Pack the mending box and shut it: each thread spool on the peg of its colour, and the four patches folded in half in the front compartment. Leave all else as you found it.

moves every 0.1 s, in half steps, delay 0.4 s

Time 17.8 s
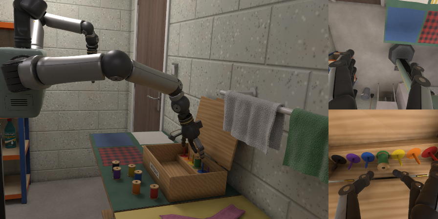C512 R541604538540591514467500594044t500469645i523602629m500530646r477603629e459513480 L391548677499600499533500406126t500576645i523426647m500426647r477426647e316465664

R427486498e486482463
R423494499e488490465
R419498498e487492467
R417498498e487494467
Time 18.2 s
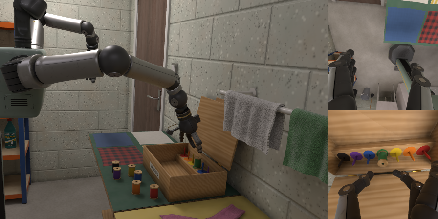C512 R535598537540591514467500594044t500469645i523602629m500530646r477603629e457508474 L391548677499600499533500406126t500576645i523426647m500426647r477426647e316465664

R421498501e488494474
R419498500e490494478
R421498499e491494482
R419498500e493494485
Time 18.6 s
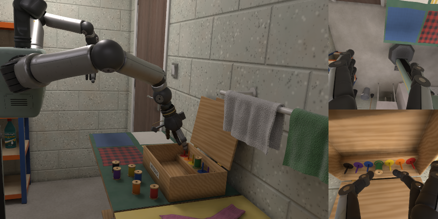C512 R518597537540590514467500594044t500469645i523602629m500530646r477603629e454506465 L391548677499600499533500406126t500576645i523426647m500426647r477426647e317465664

R417498500e494494489
R419498500e495492493
R417498500e497492495
R419498500e500492502
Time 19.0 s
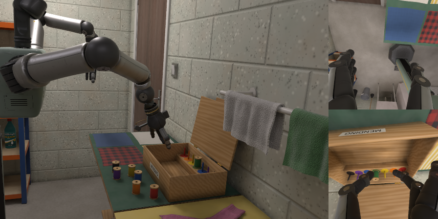C512 R501597538540591514467500594044t500469645i523602629m500530646r477603629e451504461 L391548677499600499533500406126t500576645i523426647m500426647r477426647e317465664

R421498499e501488508
R421498501e504488515
R419498500e505486521
R421500499e506482525
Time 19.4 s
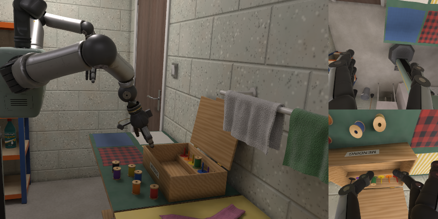C512 R483596538540591514467500594044t500469645i523602629m500530646r477603629e451503460 L391548677499600499533500406126t500576645i523426647m500426647r477426647e317465664

R437504499
R460506499500500500500
R470510499
R471510501e514518515
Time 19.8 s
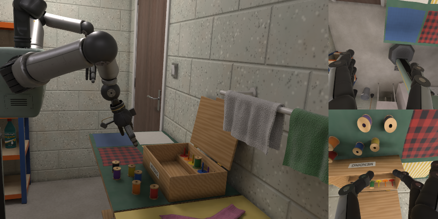C512 R466596538540591514467500594044t500469645i523602629m500530646r477603629e451499464 L391549677499600499533500406126t500576645i523426647m500426647r477426647e317465664

R477510502e524574500
R486506500e522598488
Re512566488
hold
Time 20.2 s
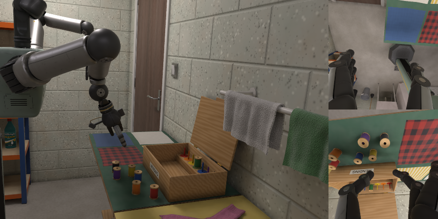C512 R457598539540591514467500594044t500469645i523602629m500530646r477603629e453500469 L391548677499600499533500406126t500576645i523426647m500426647r477426647e317465664

hold
hold
hold
R498506498e500496502
